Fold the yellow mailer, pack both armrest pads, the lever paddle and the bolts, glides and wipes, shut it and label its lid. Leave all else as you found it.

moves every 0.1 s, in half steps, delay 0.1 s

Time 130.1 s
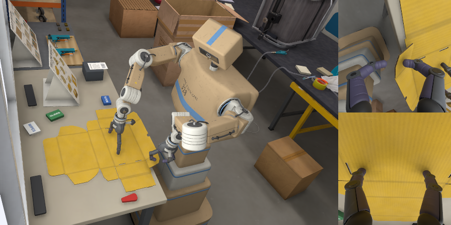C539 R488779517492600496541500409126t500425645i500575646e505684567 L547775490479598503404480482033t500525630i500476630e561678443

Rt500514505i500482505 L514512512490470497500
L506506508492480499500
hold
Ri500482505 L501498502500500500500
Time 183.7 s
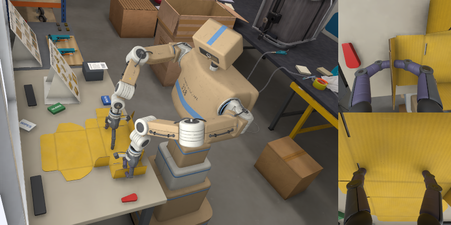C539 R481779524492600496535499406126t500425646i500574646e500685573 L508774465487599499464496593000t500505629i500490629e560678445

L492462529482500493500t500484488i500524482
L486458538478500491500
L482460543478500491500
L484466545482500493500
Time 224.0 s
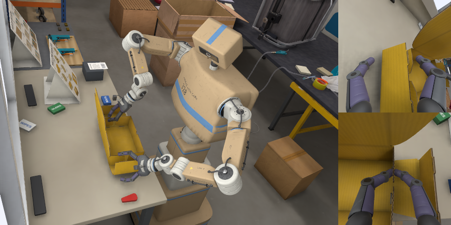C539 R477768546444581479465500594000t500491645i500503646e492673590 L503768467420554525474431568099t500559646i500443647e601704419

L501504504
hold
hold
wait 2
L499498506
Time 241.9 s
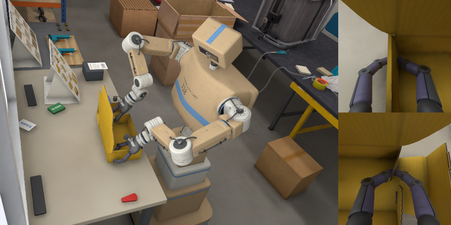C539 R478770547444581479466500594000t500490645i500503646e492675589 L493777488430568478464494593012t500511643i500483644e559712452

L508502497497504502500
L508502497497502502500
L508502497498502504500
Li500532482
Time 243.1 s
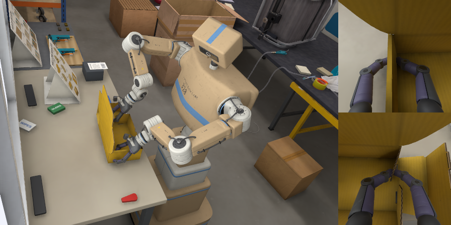C539 R478770547444581479465500594000t500490645i500503646e492675589 L493777487432568474463499593005t500507643i500485644e559713454

hold
R503506500
R504508502500500500500
R504508505
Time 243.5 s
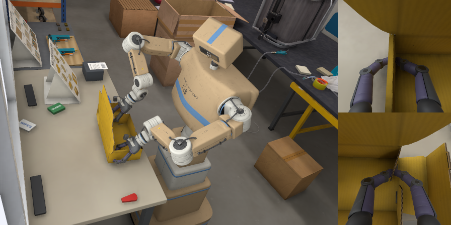C539 R478770547444580479466500594000t500490645i500503646e492675589 L493777487432569475462496592005t500507642i500485644e559714454

R504508505500500500500
R504508502
hold
hold
L509516496
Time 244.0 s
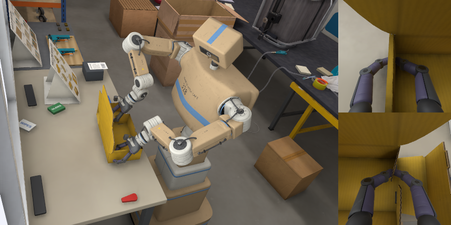C539 R478770547443580479466501594000t500491645i500503646e492675589 L493777487432569475462496592005t500507642i500485644e559714454

L509518496
L509520496
L511522494
L511524494491512504500
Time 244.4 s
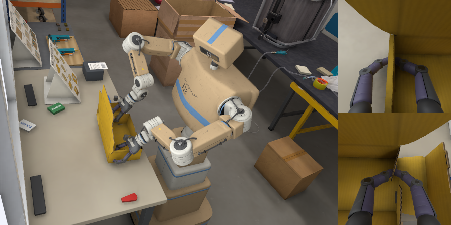C539 R478770547443580479466501594000t500491645i500503646e492675589 L492778488432569475461494592004t500506642i500485644e560714454

Lt500483489i500535481
R499500498500500500500 L499500498500500500500
hold
Li500532483
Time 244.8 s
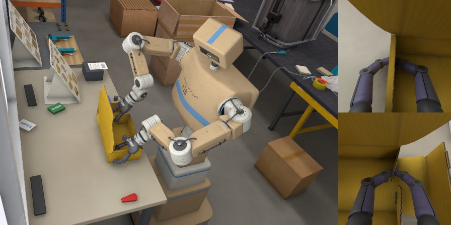C539 R478770547443579479466501594000t500490645i500503646e492675589 L493778487435572475458493591003t500505642i500486643e559715455

hold
hold
R508508501502500499500 L504506505
R512514503503498498500 L504512505t500481488i500533481
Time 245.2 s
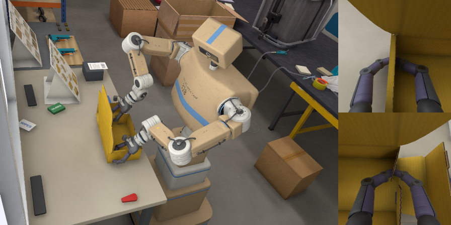C539 R477770547443579479466501594000t500490645i500503646e492675589 L492778487434570475459494591003t500506642i500486643e559714455

R512516503 L504520505
R511514502502500496500t500527483i500461469 L504524505
L504526505
L505526506t500483490i500532482
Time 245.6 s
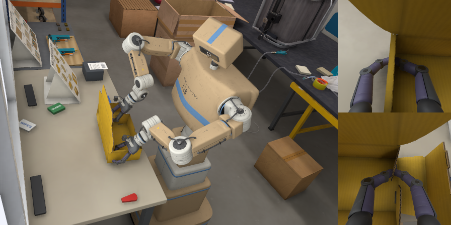C539 R478770547443579479466500594000t500491645i500503646e492675589 L492778487434570474459494591002t500505641i500486643e559714455

Lt500486492i500530484
L505528504t500487493i500529486
Li500528487
Li500528487
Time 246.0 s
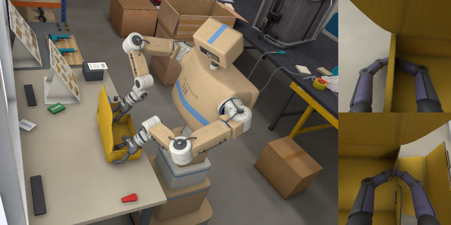C539 R478770547443579479466500594000t500491645i500503645e492675589 L492778487434571475458493590003t500505641i500486643e559714455

hold
hold
Lt500484491i500534482
Lt500483490i500535481
hold
L508528504
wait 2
Lt500487493i500531485
Lt500489495i500527488
L507530502t500491496i500525490
Lt500492496i500524490
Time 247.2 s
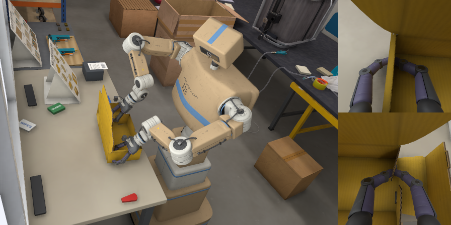C539 R478770547443579479466500594000t500491645i500503645e492676589 L491778487434570474457492590003t500504641i500485643e559714455

Lt500493497i500523491
L508528501t500494497
hold
hold
L511516502492512506500t500497499i500512497
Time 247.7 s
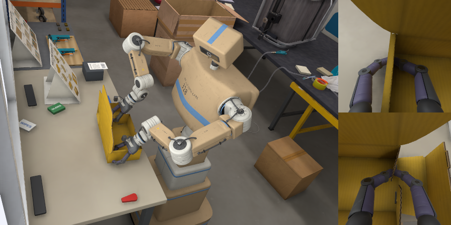C539 R478770547443579479466500594000t500491645i500503645e492676589 L491779487434571475457492590003t500504641i500484643e559714455

L514506502488516507500t500500501i500501500
L517496502488516507500t500502500i500498500
L520486503492514509500t500500499i500500499
L518484507495510504500t500501499i500499500
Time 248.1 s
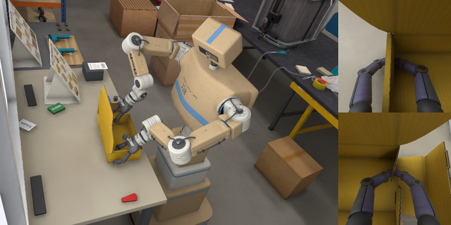C539 R478770547443580479466501594000t500490645i500503645e493675589 L493778488433569474464499593009t500506642i500481644e559714455

L517486512498506494500t500499499i500501500
L512492516500502487500t500520502i500485501
L509494516500500487500t500535504i500468501
L506496511500500490500t500550502i500453499e488488517
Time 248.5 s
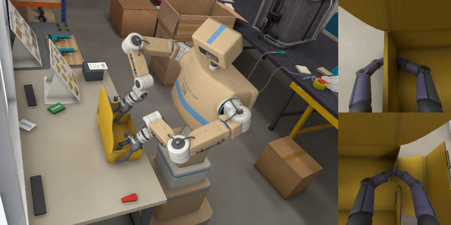C539 R478770547443580479466500594000t500490645i500503645e493675588 L495776490436573476467502594026t500517643i500474645e558714457

L504496505t500533501i500473500e490484507
L504498502500500497500t500515500i500492500e494486502
Le496488501
hold
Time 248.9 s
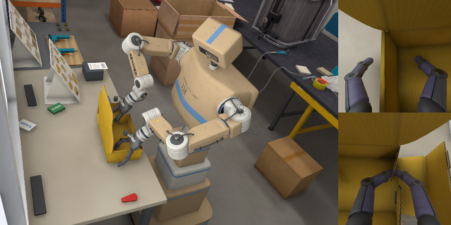C539 R478770547443580479466500594000t500490645i500503645e493675588 L496776491439575476467504594098t500556645i500441646e556711459

hold
hold
hold
R505510506t500515493i500478488 L501508502502500496500
R501506512502500496500t500499500i500499500 L501518502502500493500e497492500
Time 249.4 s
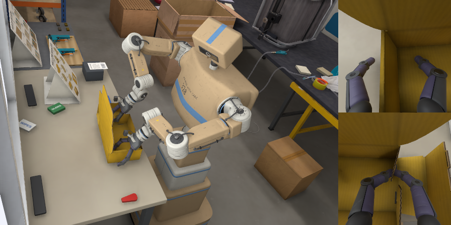C539 R478770547443580479466500594000t500490645i500503645e493675588 L496776491439576476467504594093t500555646i500445647e555710459

R497502512504500495500t500498500i500502500 L501520502502500493500e496488501
R498492514t500496500i500504500 L498516501502500493500e496490498
R512460516502500496500t500490500i500514500 L502514499
R527428522t500497500i500507500 L504514499499500496500i500501500
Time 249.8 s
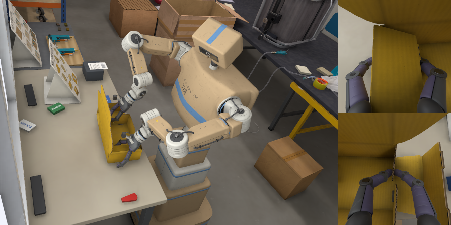C539 R477769549445581480466500594002t500487645i500506646e492674592 L495779491442579478467503594092t500554646i500445647e555708459

R526420528499500496500t500488501i500516501 L504514499
R516424535498500491500t500494501i500509501 Lt500502501
R494448545491500482500t500483501i500519501
R472470553484500475500t500497500i500507500
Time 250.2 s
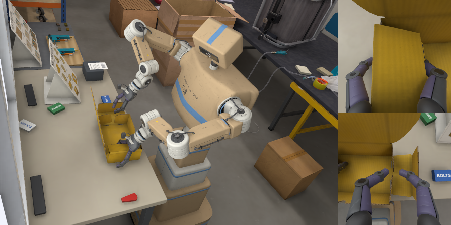C539 R482754555449583479466502594026t500476646i500520646e493660600 L495779491443579479467501594091t500553645i500446646e555708458

R462484553479498476500t500488500i500515500 Lt500503501
R462488543476498478500t500497500i500505500
R465496524471500484500t500485500i500516500e524548625
R469504508467502492500t500477500i500524500 L503514498494500495500
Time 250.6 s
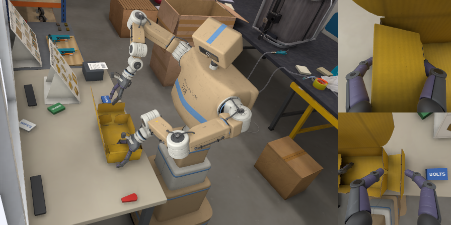C539 R477750565462587468467519592047t500467646i500531647e493666637 L495779491442579480467500594090t500553646i500446646e556708457

R477510502467504500500t500477500i500524500 Lt500505500
R484516499468508504500t500485499
R489526498468510507500 Lt500505500
R492532499466510508500 Lt500506500
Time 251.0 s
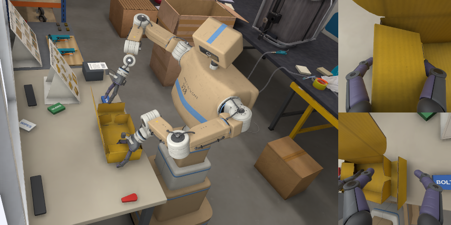C539 R470751566464577447471544585098t500442647i500557647e498677654 L495779491443579480467500594091t500553646i500446646e556708457

R496536498466510508500
R498540497468510507500
R499548496474510505500 Lt500506500
R501550494480508503500 Lt500507500
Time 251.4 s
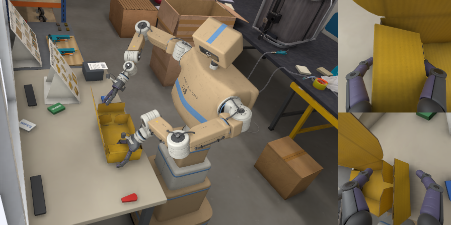C539 R468758566457563435474560576101t500441646i500559647e504690662 L495779491443579480467500594091t500553646i500446646e556708457

R502536493487504502500
R502522493
R504510495496500501500
R503504498 Lt500507500
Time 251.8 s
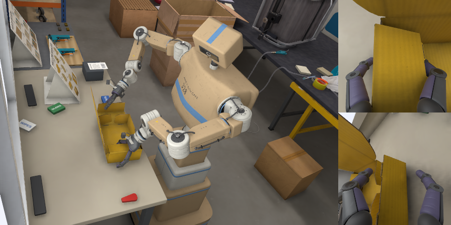C539 R467767565452553430476568569101t500440646i500559647e503698661 L495779491443579480467500594091t500554646i500446646e556708457

L503514500t500508500
hold
R503498498
hold
